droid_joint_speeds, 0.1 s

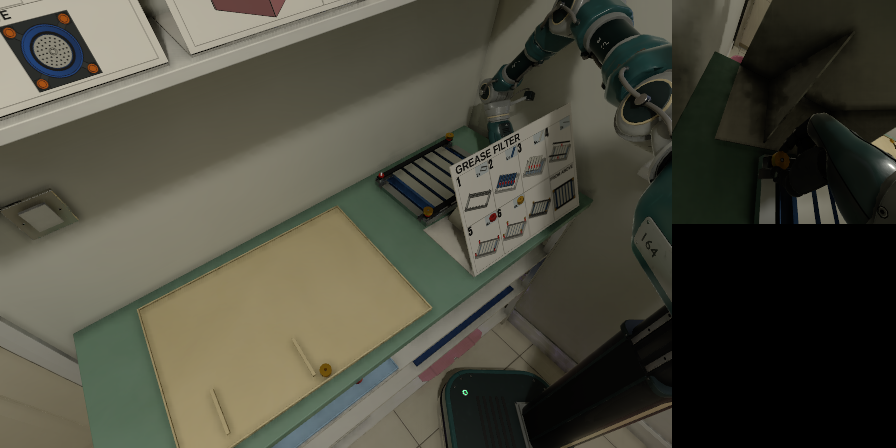R joints 27 97 -103 66 -22 70 3, 64 -590 905, 0 0 -100, -25 97 0, 9, tips 15 30 124, 15 63 125, 7 45 63, -10 43 56, -22 42 51. Torso joints 845. Base. Camera 479 275 1649, 8 -65 -76, -100 -5 -7

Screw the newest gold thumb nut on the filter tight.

[-0.02, -0.04, -0.06, -0.08, 0.20, 0.05, 0.02, 1.00, 0.000, 0.000, 0.000, 0.000, 0.000, 0.000, 0.000, 0.000, 0.000, 0.000, 0.000, 0.000, 0.000, 0.000, 0.000, 0.000, 0.000, 0.000, 0.00]
